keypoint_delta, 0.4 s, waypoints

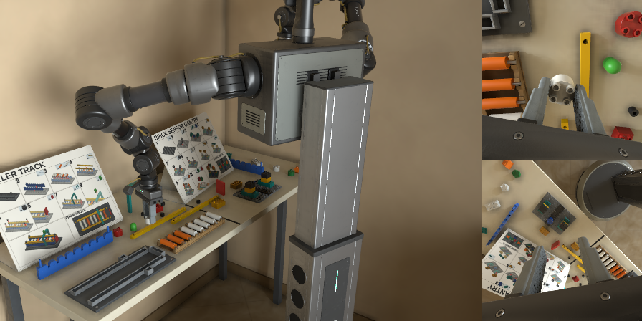R 173 344 1828, 0 100 0, 37 0 -93, 41. L -301 782 1470, -1 100 0, -62 -1 79, 30. Base. Camera 855, 1 36 93, 100 -2 0

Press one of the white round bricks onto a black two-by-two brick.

R500500499 L612479604519500474485500525 B500500500
